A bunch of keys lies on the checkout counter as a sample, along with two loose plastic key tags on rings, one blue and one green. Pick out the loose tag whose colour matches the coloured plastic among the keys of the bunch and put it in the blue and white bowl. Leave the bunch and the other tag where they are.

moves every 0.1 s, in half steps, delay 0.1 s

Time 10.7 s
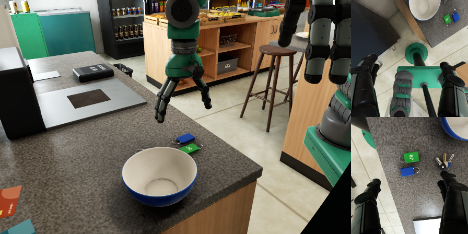C529 R503575397501600498412500452126t500427646i512573647m488571647e559476393 L538521329501600500510500599126t500575645i512426647m488426647e599447315

Rt500504500i500495500m500495500
R500500500500502500500t500511500i500490500m500489500
R500502502500506500500t500511500i500489500m500488500
R501504504500510500500t500509499i500489499m500489499
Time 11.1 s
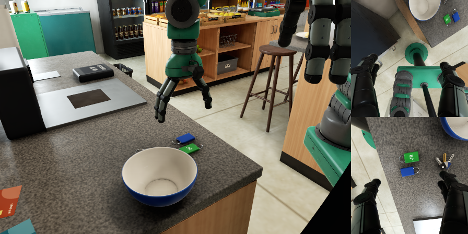C529 R503575397501600498412500453120t500431646i512568647m488567647e559476393 L538521329501600500510500599126t500575645i512426647m488426647e599447315

R503504504502512500500t500507499i500489499m500489499
R503506504502516500500t500506500i500489500m500489500
R503508504500520500500t500506500i500488500m500488500
R503508505500524500500t500507500i500487497m500487495
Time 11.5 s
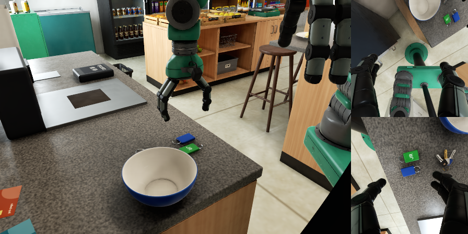C529 R504576398501600499408500461095t500441646i512554646m488553646e559477392 L538521329501600500510500599126t500575645i512426647m488426647e599447315

R503508505500526500500t500508500i500488493m500488491
R503508505500528500500t500509500i500487487m500487486
R504510507502528500500t500509498i500488487m500489489
R503510505502530500500t500509494i500496493m500496493
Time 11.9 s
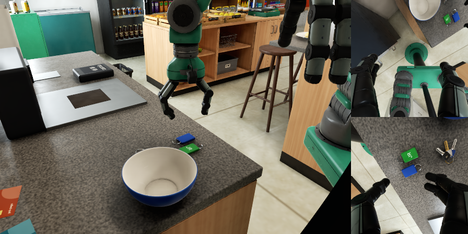C529 R504578399501600499402500478069t500450646i512537639m488536638e559478392 L538521329501600500510500599126t500575645i512426647m488426647e599447315

R503512505502534500500t500509490i500497496m500497497
R503512505500536500500t500510487i500498498
R503512505500536500500t500510493i500500499
R501512506502536500500t500503502i500498499m500497499
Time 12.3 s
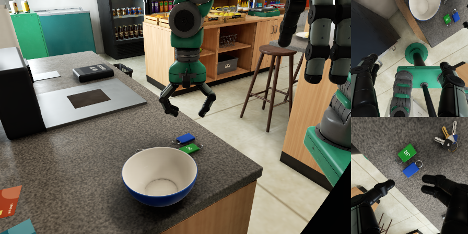C529 R505580400501600499400501502050t500463636i512530631m488530631e560479390 L538521329501600500510500599126t500575645i512426647m488426647e599447315

R501514504502536500500t500497502i500499500m500499500
R501514504500536500500t500501495
R503514504500536500500
R501514504502536500500t500501498
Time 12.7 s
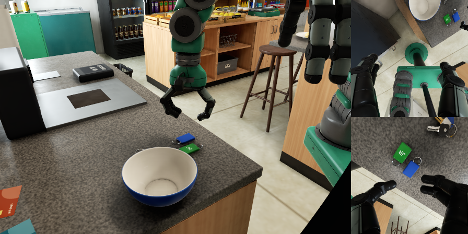C529 R506583401501600500404501528046t500466634i512529630m488528630e559482389 L538521329501600500510500599126t500575645i512426647m488426647e599447315

R501514504502534500500t500501500i500497499m500498499
R503514504502534500500t500502499i500499500m500501500
R503514504500534500500t500502499i500498500m500499500
R502512502500532500500t500504498i500497499m500497499
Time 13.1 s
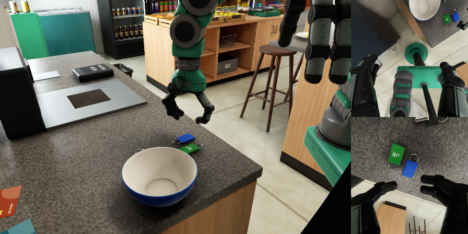C529 R507586402501600500416501554042t500469630i512528630m488528630e559485387 L538521329501600500510500599126t500575645i512426647m488426647e599447315

R500512502502528500500t500501500i500501501m500501501
R500512502502526500500
R500510502500524500500i500503501
R500508500500522500500m500501500e502512489
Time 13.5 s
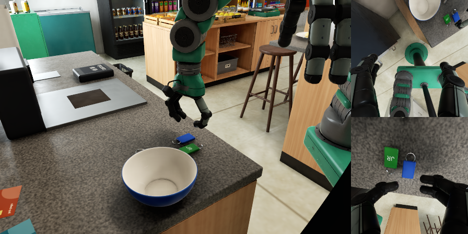C529 R507589402502600501427501569040t500471629i512528631m488528631e559486385 L538521329501600500510500599126t500575645i512426647m488426647e599447315

R500508500500520500500
R500508500500516500500
R500506500500512500500
hold
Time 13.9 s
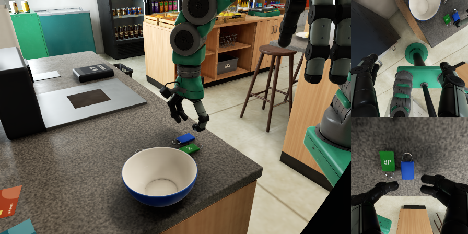C529 R507590402502600500438501579042t500470630i512529631m488529631e558489384 L538521329501600500510500599126t500575645i512426647m488426647e599447315

R500502500500504500500
hold
hold
hold
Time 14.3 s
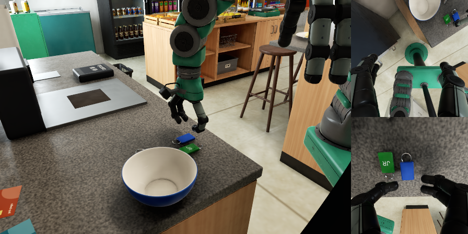C529 R507591402502600501441501581042t500470630i512529631m488529631e558489384 L538521329501600500510500599126t500575645i512426647m488426647e599447315

R500502500
R500504500
R500510500
R500514498
R500516498
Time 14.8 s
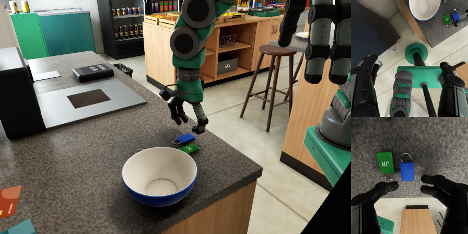C529 R507593402502600500441501581042t500470630i512529631m488529631e558490384 L538521329501600500510500599126t500575645i512426647m488426647e599447315

R500518498
R500520498
R500520498
R500518498
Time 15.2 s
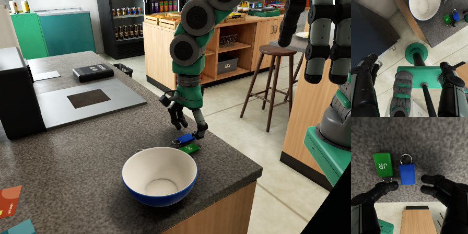C529 R507596402502600500441501581042t500470630i512529631m488529631e557491384 L538521329501600500510500599126t500575645i512426647m488426647e599447315

R498514500
R498510500
R498508500
hold
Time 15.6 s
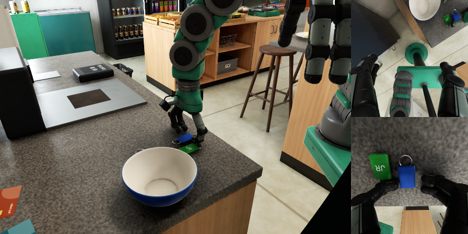C529 R507599401502600500441501581042t500470630i512529631m488529631e555493384 L538521329501600500510500599126t500575645i512426647m488426647e599447315

R498502500
R496500503
R495500505
R491500506
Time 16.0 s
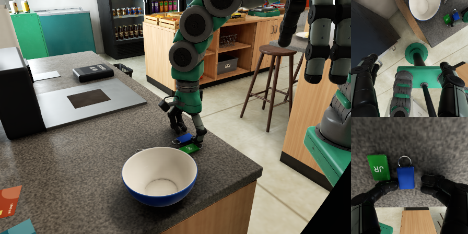C529 R506599402502600501441501581042t500470630i512529631m488529631e555493384 L538521329501600500510500599126t500575645i512426647m488426647e599447315

R489500508
R489500508
R491500508
R491500508
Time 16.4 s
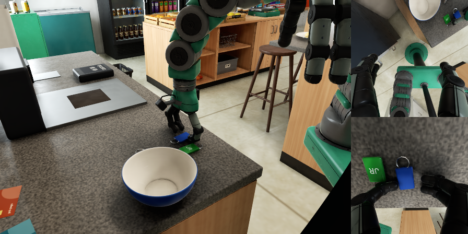C529 R504599403502600500441501581042t500470630i512529631m488529631e553493386 L538521329501600500510500599126t500575645i512426647m488426647e599447315

R489500508
R489500508
R492500510
R493500507
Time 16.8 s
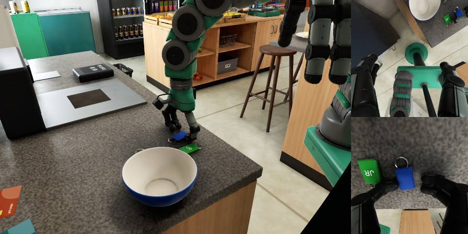C529 R502599405502600500441501581042t500470630i512529631m488529631e551494387 L538521329501600500510500599126t500575645i512426647m488426647e599447315

R493500506
R495500503
R496500503
hold
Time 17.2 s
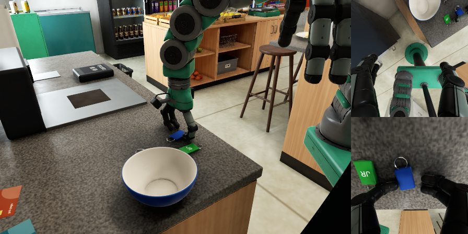C529 R501599406502600500441501581042t500470630i512529631m488529631e550494389 L538521329501600500510500599126t500575645i512426647m488426647e599447315

hold
hold
R500500498500496500500
R499500496500490500500
R499500494500486500500
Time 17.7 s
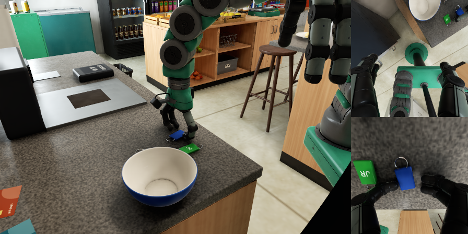C529 R501599406502600501439501579042t500470630i512529631m488529631e550494389 L538521329501600500510500599126t500575645i512426647m488426647e599447315

R498500492500482500500
R499502494500484500500
R499502494500486502500
R499502496
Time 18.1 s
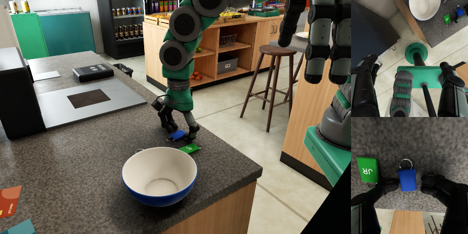C529 R500600405502600501431501572042t500470630i512529631m488529631e550494388 L538521329501600500510500599126t500575645i512426647m488426647e599447315

R500502498500496500500
hold
Rt500506500i500495500m500495500
hold
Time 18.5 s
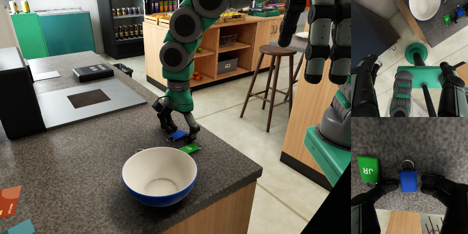C529 R500600404501600501428500570041t500470630i512529631m488529631e550494388 L538521329501600500510500599126t500575645i512426647m488426647e599447315

Ri500495500m500495500
Ri500495500m500495500
Rt500501500i500495500m500495500
Rt500499500i500495500m500495500
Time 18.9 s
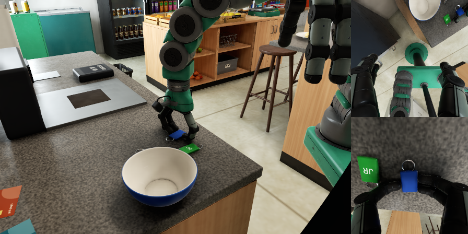C529 R500600404501600501429500570029t500476630i512522631m488522631e550494388 L538521329501600500510500599126t500575645i512426647m488426647e599447315

Ri500499499m500500499
Rt500501499i500499499m500499499
R500502500t500503498
Rt500504498i500497499m500497499
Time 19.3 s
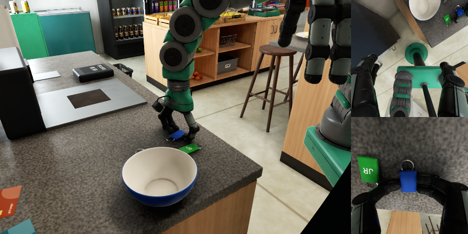C529 R500600404501600501429500570029t500475629i512521631m488521630e550494388 L538521329501600500510500599126t500575645i512426647m488426647e599447315

hold
hold
R500496500
R500494500
R500490500
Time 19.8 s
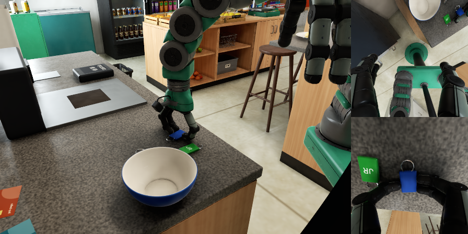C529 R500600404501600501429500570028t500476629i512521631m488521630e550494388 L538521329501600500510500599126t500575645i512426647m488426647e599447315

R500488502
R500486502
R500486500
R500488498
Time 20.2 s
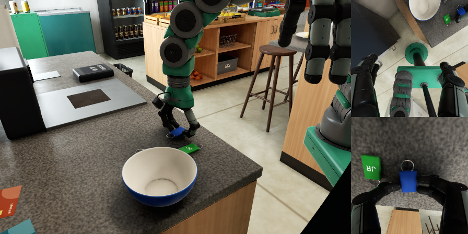C529 R500597405501600501429500570028t500476629i512521631m488521630e551492388 L538521329501600500510500599126t500575645i512426647m488426647e599447315

R500492498
R500496500
R500498500
hold
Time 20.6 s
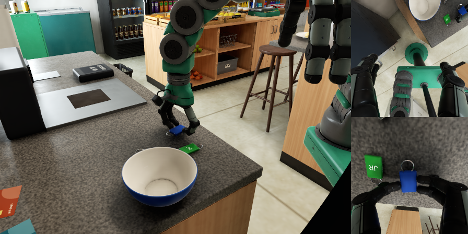C529 R500596405501600501429500570028t500476629i512521631m488521630e551491389 L538521329501600500510500599126t500575645i512426647m488426647e599447315

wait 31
R500498500
R500496500
R500490500
R500488498
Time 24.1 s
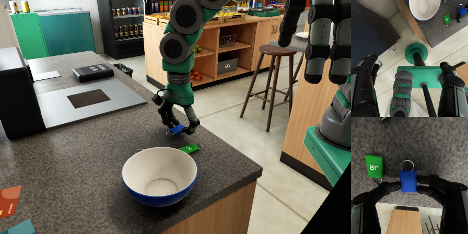C529 R500595405501600501429500570028t500476629i512521631m488521630e551491389 L538521329501600500510500599126t500575645i512426647m488426647e599447315

R500484498t500503500i500497499m500497499
R500482498
R499478496
R499476494498500498500i500497499m500497499
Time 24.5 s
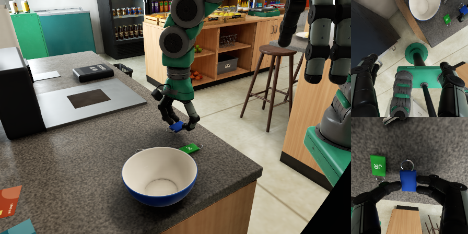C529 R500591404501600501428500570027t500476630i512520630m488520630e552490388 L538521329501600500510500599126t500575645i512426647m488426647e599447315

R498476492t500503499
R498474490
R499472486t500504498
R498472482498502498500
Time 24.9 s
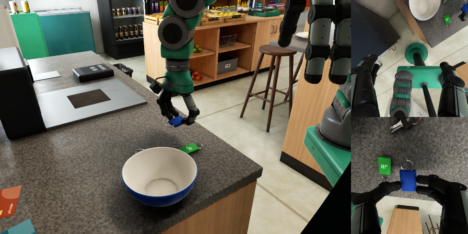C529 R500585402502600500429501570026t500476630i512519630m488519630e554486388 L538521329501600500510500599126t500575645i512426647m488426647e599447315

R497472476
R494472473498500498500
R494472469
R495476468498500498500
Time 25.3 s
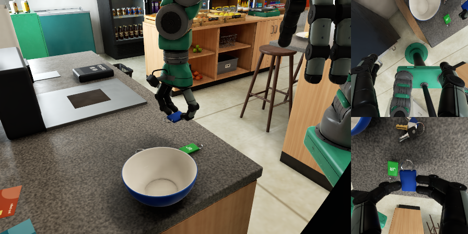C529 R499580397502600499429502570026t500476630i512519630m488519630e555485387 L538521329501600500510500599126t500575645i512426647m488426647e599447315

R497476464496500499500
R493476458
R493478455
R492482453498500498500
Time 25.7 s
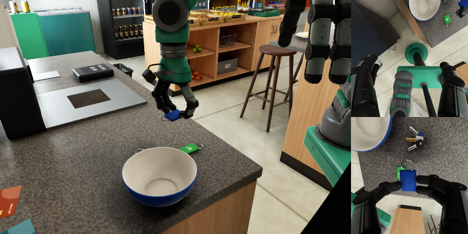C529 R498575389503600498429504570026t500476630i512519630m488519630e556483385 L538521329501600500510500599126t500575645i512426647m488426647e599447315

R492484453
R492486451496500499500
R492490451496500499500
R492494451
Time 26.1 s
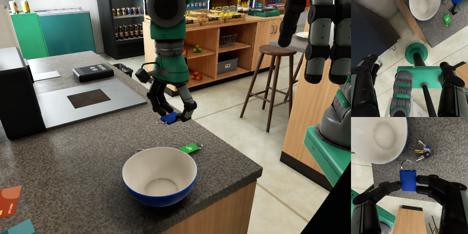C529 R496571379504600496429506570026t500476630i512519630m488519630e555483383 L538521329501600500510500599126t500575645i512426647m488426647e599447315

R489494449498500498500
R491496449
R492500453496500499500
R493504455
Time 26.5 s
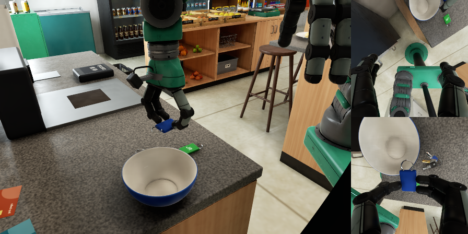C529 R494571367505600495429507570026t500476630i512519630m488519630e552484380 L538521329501600500510500599126t500575645i512426647m488426647e599447315

R493506457
R493508457496500501500
R494510462
R495510466498500498500e489520494
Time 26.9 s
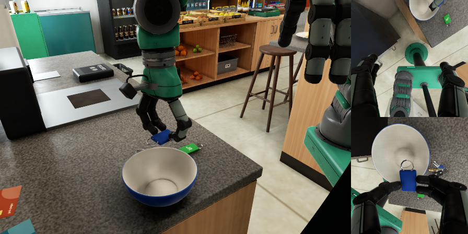C529 R493572359505600493429509570026t500476630i512519630m488519630e550486378 L538521329501600500510500599126t500575645i512426647m488426647e599447315

R495512468498500498500
R494512473
R495514476
R496514480498500498500
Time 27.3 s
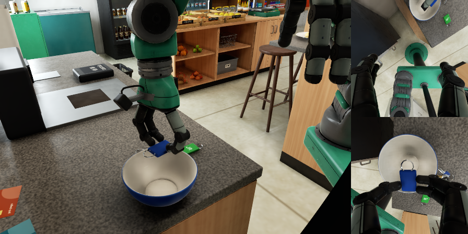C529 R492574353506600492429510570026t500476630i512519630m488519630e547490377 L538521329501600500510500599126t500575645i512426647m488426647e599447315

R496514482
R497514486498500500500
R500512488
R500510490498500500500
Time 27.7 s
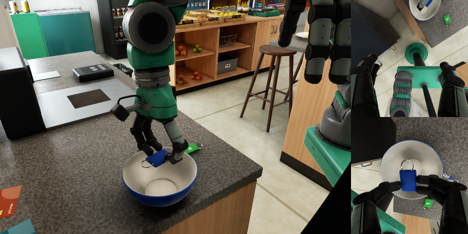C529 R491577349506599491429511570026t500476630i512519630m488519630e545492376 L538521329501600500510500599126t500575645i512426647m488426647e599447315

R499508494
R499508496
hold
R500502498
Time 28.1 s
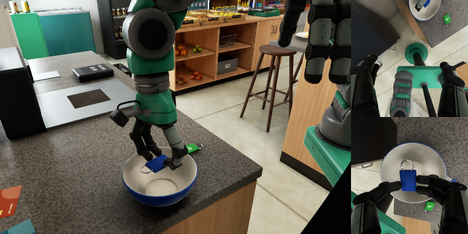C529 R491579348506599490429511570026t500476630i512519630m488519630e545493375 L538521329501600500510500599126t500575645i512426647m488426647e599447315

hold
Rt500505497i500498500m500498500
hold
hold
R500504500
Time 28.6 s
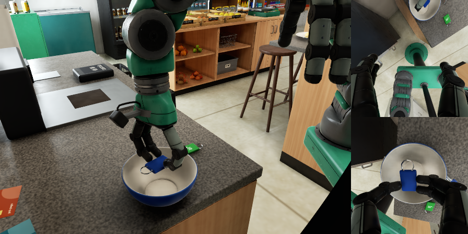C529 R491579347506599490429511570026t500477629i512520631m488520631e544493375 L538521329501600500510500599126t500575645i512426647m488426647e599447315

R500506500
R502510500
R502514500
R504518499
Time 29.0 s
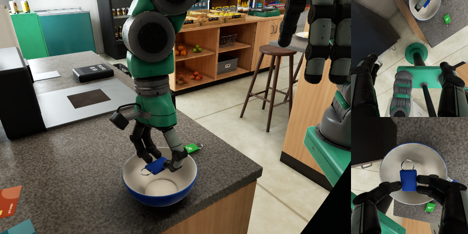C529 R491580347506599490429511570026t500477629i512520631m488520631e544494375 L538521329501600500510500599126t500575645i512426647m488426647e599447315

R504520497
R502522498
R500524498
R502522498
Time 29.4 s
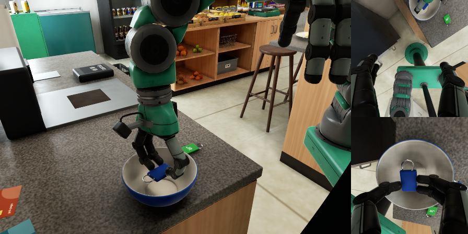C529 R492585347507599490429512570026t500477629i512520631m488520631e545497373 L538521329501600500510500599126t500575645i512426647m488426647e599447315

R504520497
R502518500
R502518500
R502514500
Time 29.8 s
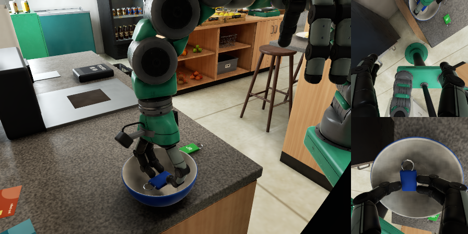C529 R492589347506599490429511570026t500477629i512520631m488520631e545498372 L538521329501600500510500599126t500575645i512426647m488426647e599447315

R502508500
hold
R500502500
hold
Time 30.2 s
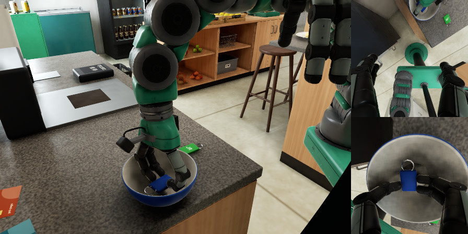C529 R492591347506599490429511570026t500477629i512520631m488520631e545499371 L538521329501600500510500599126t500575645i512426647m488426647e599447315

hold
Rt500503499
Rt500501500i500499500m500499500
Rt500499500i500501500m500501500
Rt500499500i500502500m500502500
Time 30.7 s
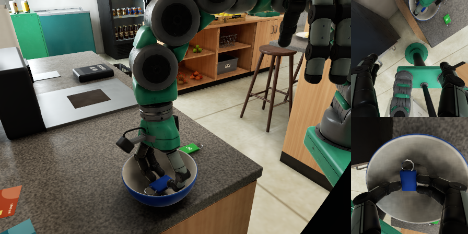C529 R492591347506599490429511570026t500477630i512520631m488520631e545499371 L538521329501600500510500599126t500575645i512426647m488426647e599447315

Rt500498500i500503500m500503500
Rt500497500i500505500m500504500
Rt500498500
hold
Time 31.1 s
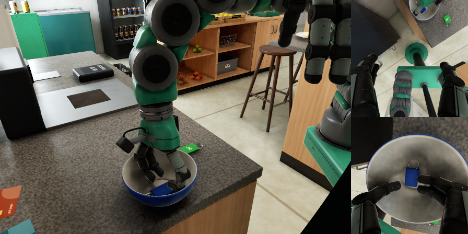C529 R492591347506599490429511570031t500475630i512523631m488523631e545499371 L538521329501600500510500599126t500575645i512426647m488426647e599447315

hold
Ri500500499
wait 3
R500496500
R500492500
R500488502
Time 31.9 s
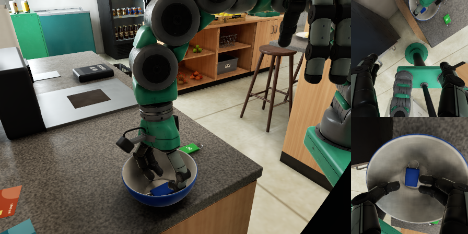C529 R492591347506599490429511570034t500473630i512525630m488525631e545499371 L538521329501600500510500599126t500575645i512426647m488426647e599447315

R498482502
R498474502
R499470504
R499466504
